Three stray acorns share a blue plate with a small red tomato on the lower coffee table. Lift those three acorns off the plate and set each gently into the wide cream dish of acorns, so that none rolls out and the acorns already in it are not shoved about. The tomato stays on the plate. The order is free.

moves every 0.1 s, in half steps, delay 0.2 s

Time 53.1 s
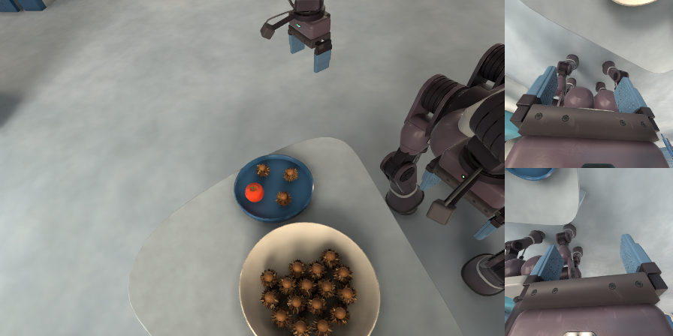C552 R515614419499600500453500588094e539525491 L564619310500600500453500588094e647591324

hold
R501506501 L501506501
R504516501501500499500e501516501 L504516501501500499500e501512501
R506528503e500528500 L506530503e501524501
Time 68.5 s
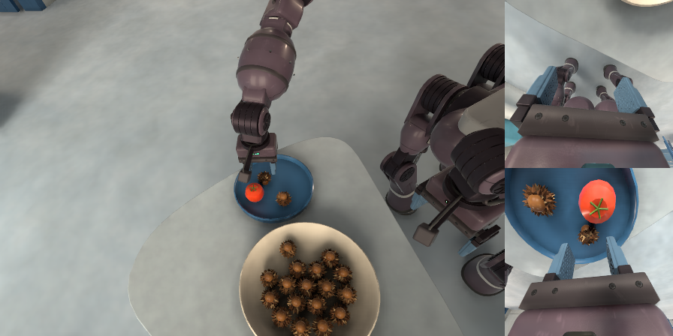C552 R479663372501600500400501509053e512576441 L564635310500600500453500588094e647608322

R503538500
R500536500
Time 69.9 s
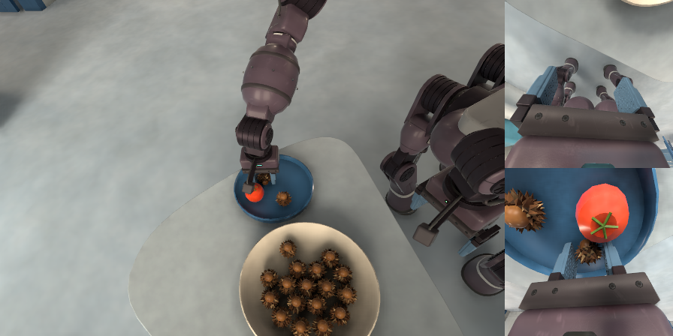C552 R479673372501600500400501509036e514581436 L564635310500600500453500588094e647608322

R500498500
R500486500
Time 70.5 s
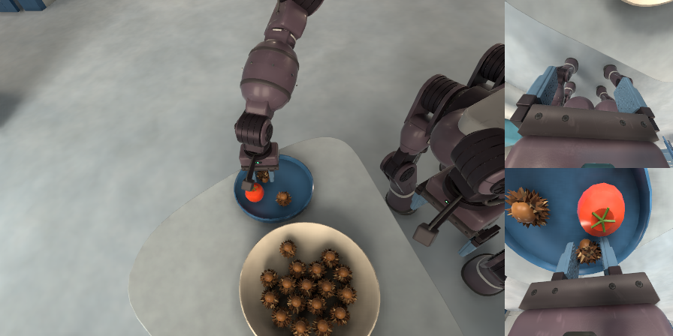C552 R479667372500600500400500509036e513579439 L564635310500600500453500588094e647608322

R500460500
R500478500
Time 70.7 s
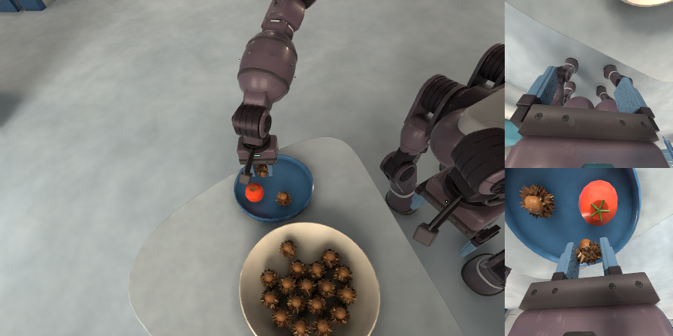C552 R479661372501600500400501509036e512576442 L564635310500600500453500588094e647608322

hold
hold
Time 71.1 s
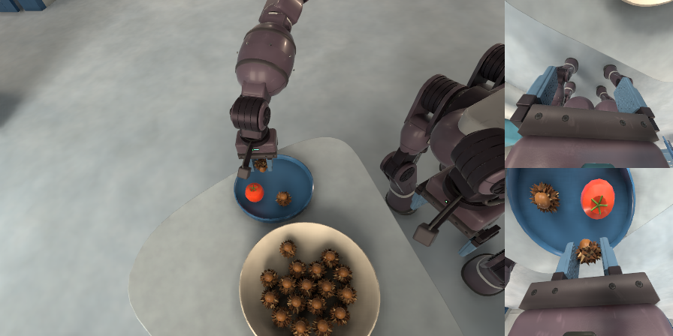C552 R479658372501600500400501509036e511575443 L564635310500600500453500588094e647608322

R503488465500518500500
R506484437500522500500
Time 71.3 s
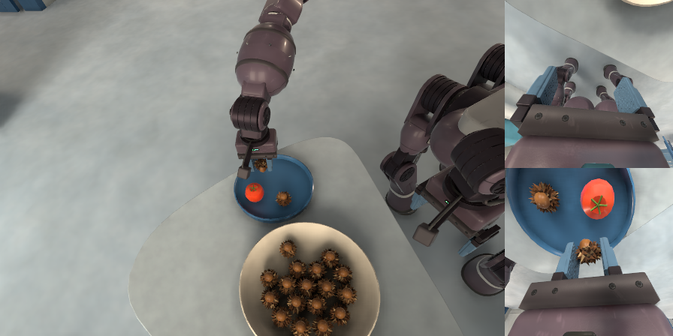C552 R479658371501600500401501511036e511575443 L564635310500600500453500588094e647608322

R507484419500522500500
R507486401500522500500e490522423
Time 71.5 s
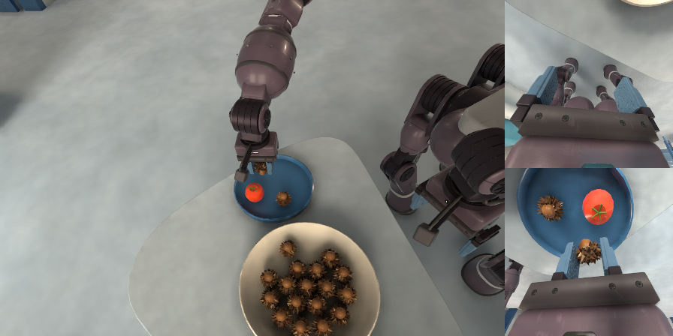C552 R480656366501600500402501519036e511577439 L564635310500600500453500588094e647608322

R509492391501524501500e491524410
R510496386501524501500e496524401
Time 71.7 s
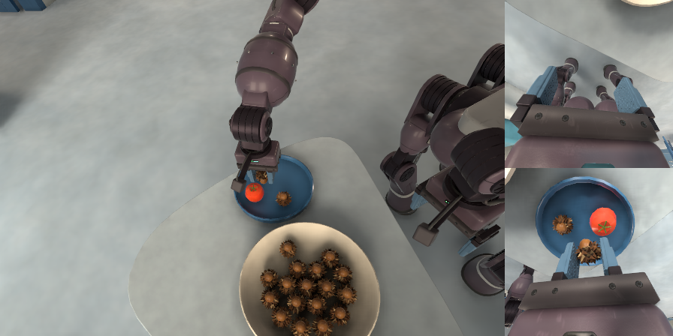C552 R480655356501600500404501527036e510579431 L564635310500600500453500588094e647608322

R513500386500522500500
R508498385499522501500
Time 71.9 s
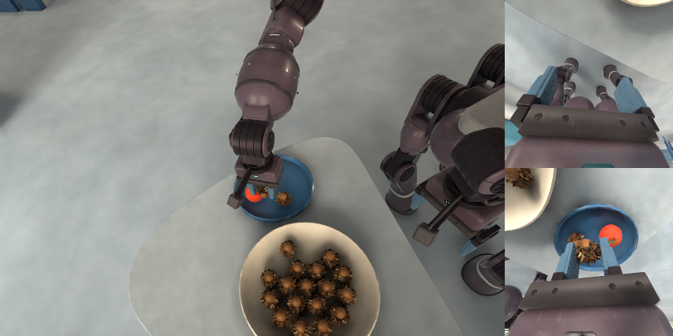C552 R482655344501600501406501535036e510582421 L564635310501600500453500588094e647608322

R510502386499522501500
R509512391499522501500
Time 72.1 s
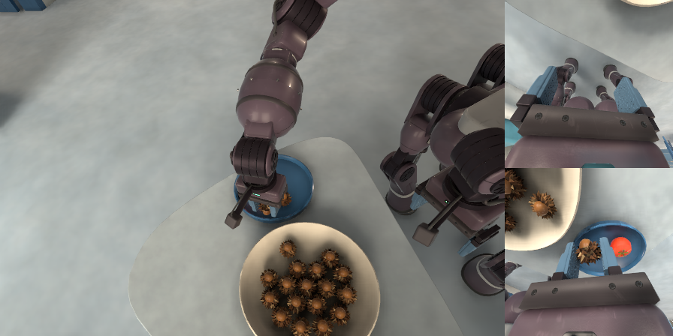C552 R483655332501600500409501542036e510584410 L564635310500600500453500588094e647608322

R509524402500522500500
R506542435
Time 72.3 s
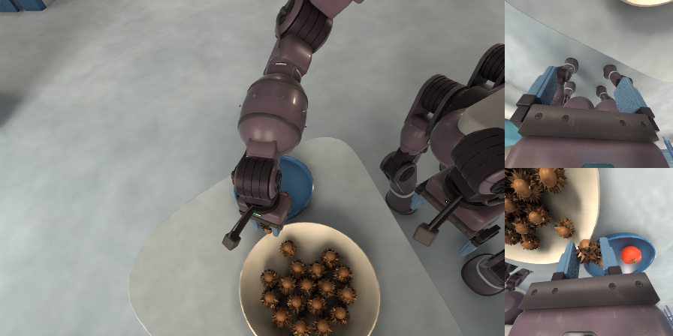C552 R484656321501600500413501549036e512585399 L564635310500600500453500588094e647608322

R503556467
R501556493
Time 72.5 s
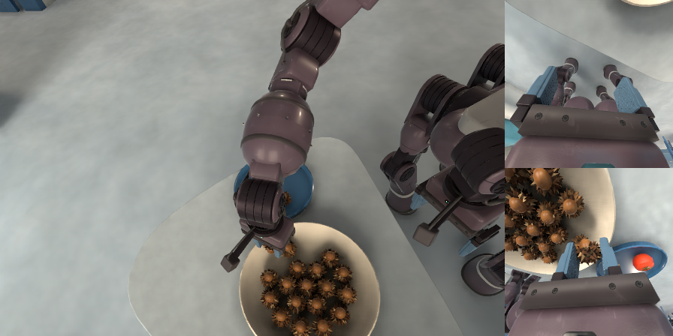C552 R484659313501600500416501554036e514585389 L564635310500600500453500588094e647608322

R500542497499500501500
R499530501
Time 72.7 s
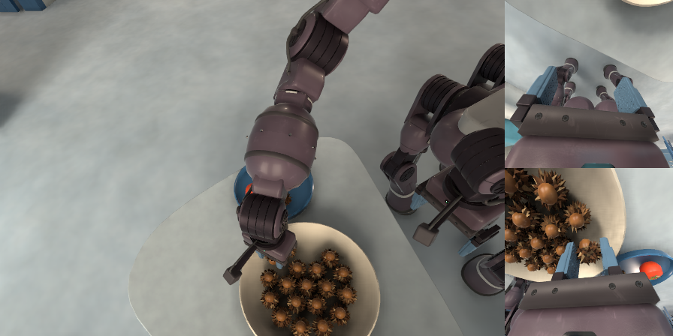C552 R485666312501600500416501554036e517586385 L564635310501600500453500588094e647608322

R500524500
R499516501
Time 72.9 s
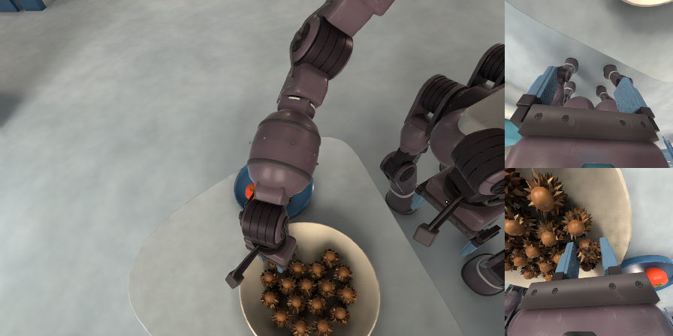C552 R485669311501600500416501554036e518586383 L564635310500600500453500588094e647608322

R500510500500500500514
R500504500500500500507
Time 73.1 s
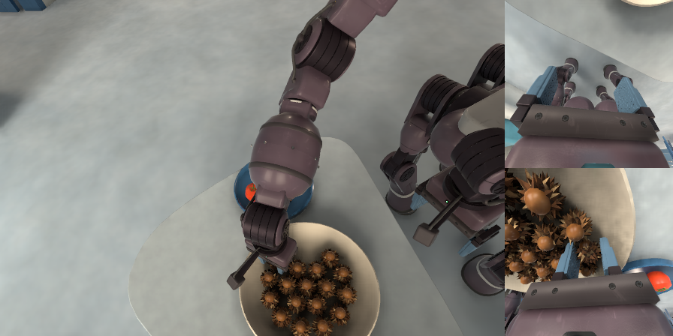C552 R485671312501600500416501554036e519587382 L564635310500600500453500588094e647608322

hold
hold
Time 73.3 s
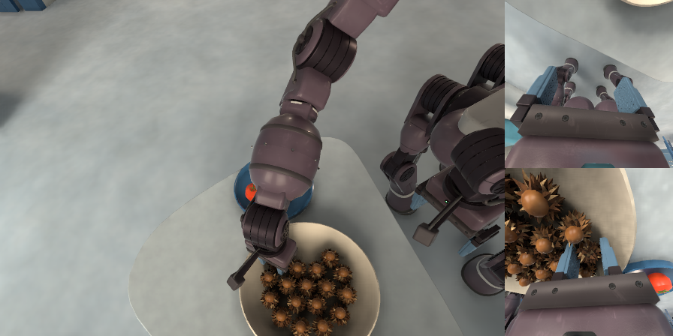C552 R485671312501600500416501554039e519587381 L564635310500600500453500588094e647608322

hold
hold
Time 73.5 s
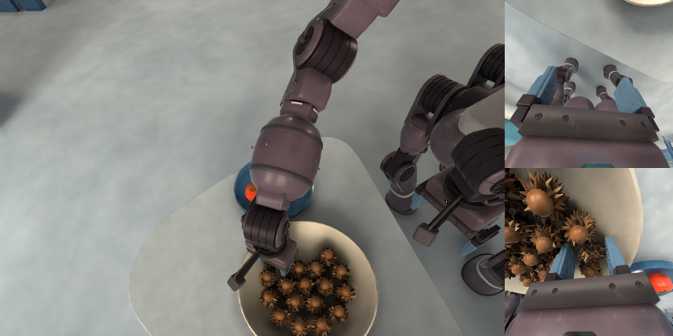C552 R484671312501600500416501554043e519586381 L564635310500600500453500588094e647608322

hold
hold
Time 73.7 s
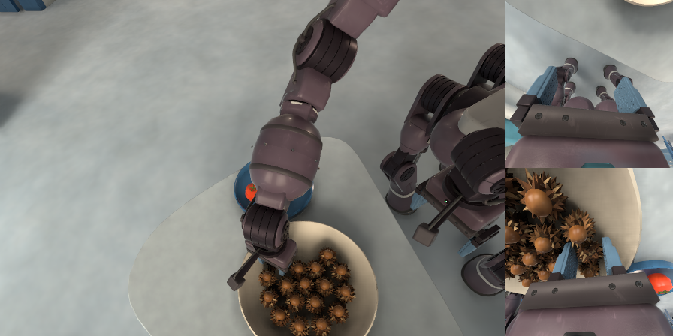C552 R485671312501600500416501554043e519587381 L564635310500600500453500588094e647608322

R500482500
R500462503500502500500
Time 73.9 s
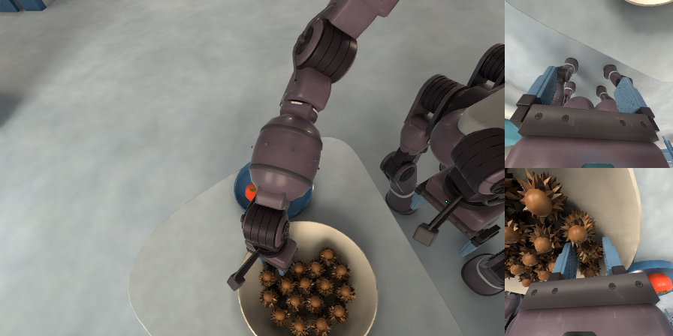C552 R485671312501600500416501554043e519587381 L564635310500600500453500588094e647608322

R502440518500508500500e477496558
R507434539500514500510
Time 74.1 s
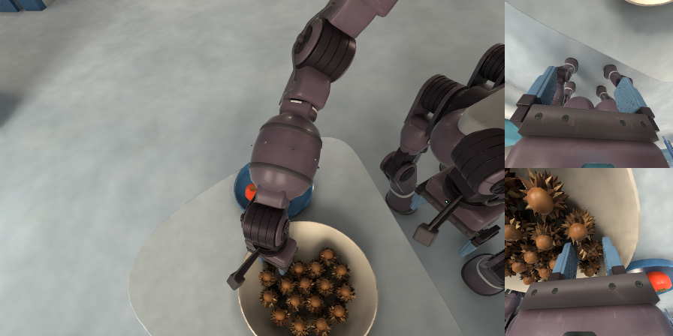C552 R484668312501600500416501555043e518586384 L564635310500600500453500588094e647608322

R514452573499518501500
R518480601499518501500
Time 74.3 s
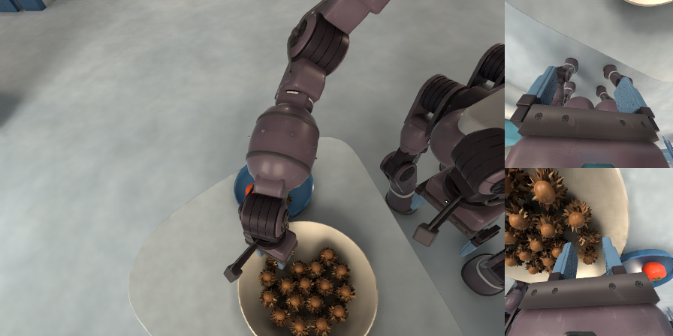C552 R485661315500600500419500559043e515586392 L564635310500600500453500588094e647608322

R522500618500518500500
R519504615499518501500
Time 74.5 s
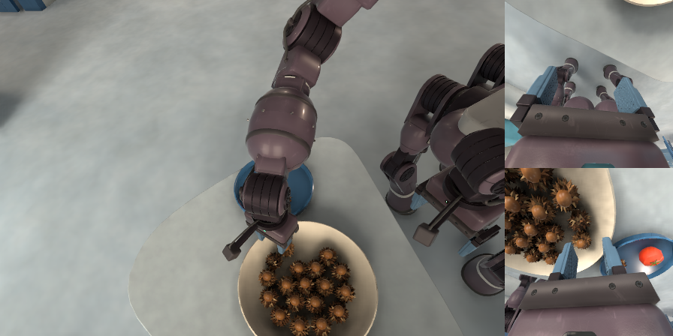C552 R487658325499600499423500564045e515588404 L564635310500600500453500588094e647608322

R520510608499520501500
R516516597500520500500
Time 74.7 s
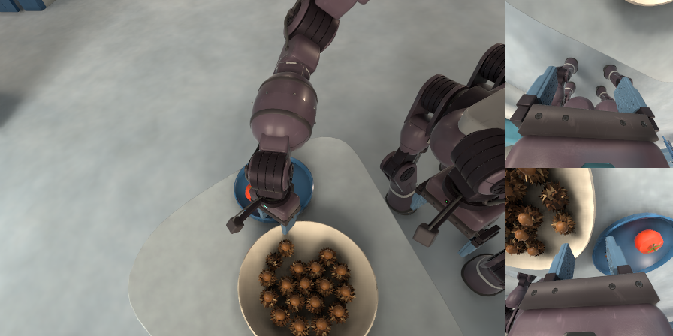C552 R489658337499600499427500569053e517589416 L564635310500600500453500588094e647608322

R513518572499518499500
R508516548499516501500e514498543
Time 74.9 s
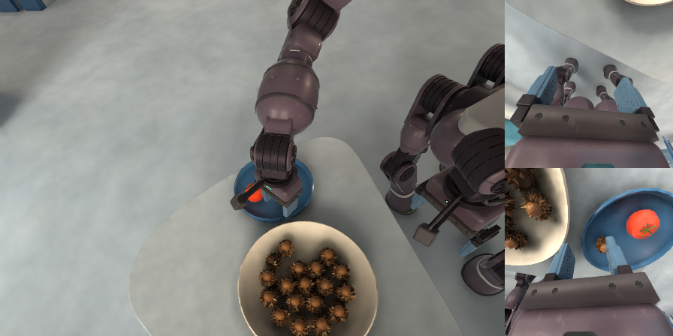C552 R491659347498600499432500574053e519589426 L564635310500600500453500588094e647608322

R504512525499510501500
R502506510500504500500
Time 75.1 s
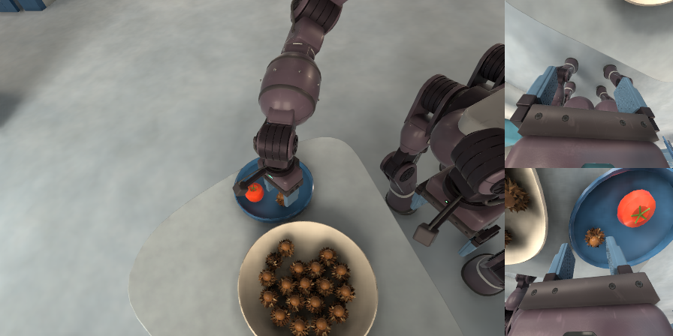C552 R491661353498600498437500578053e521589431 L564635310500600500453500588094e647608322

R500500500
hold
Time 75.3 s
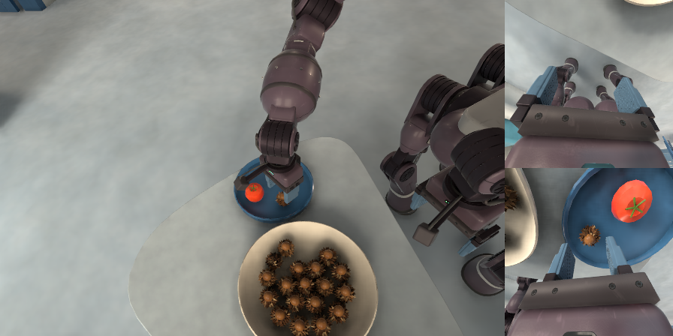C552 R492662354498600498438500579053e521589432 L564635310500600500453500588094e647608322

hold
hold
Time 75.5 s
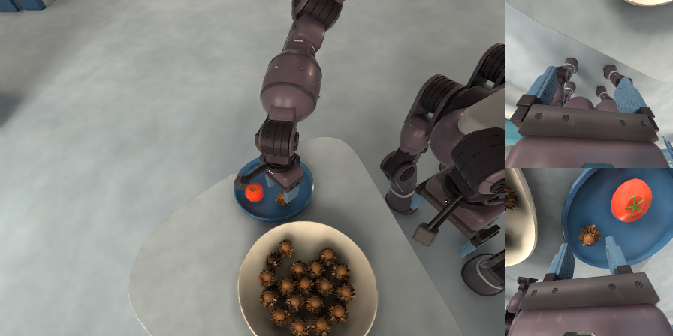C552 R491661354498600498438500579053e521589432 L564635310500600500453500588094e647608322

R499512499
R497524497
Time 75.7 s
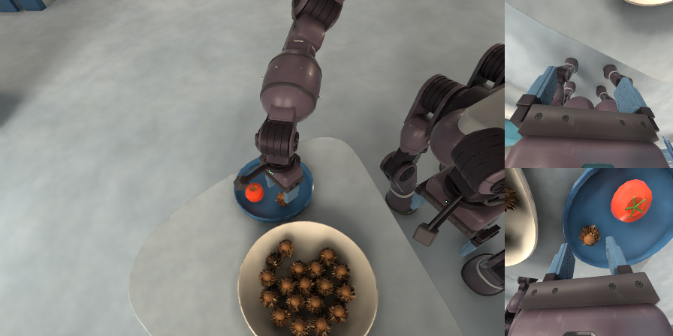C552 R492662354498600498438500579053e521589432 L564635310500600500453500588094e647608322

R497534497
R499536499
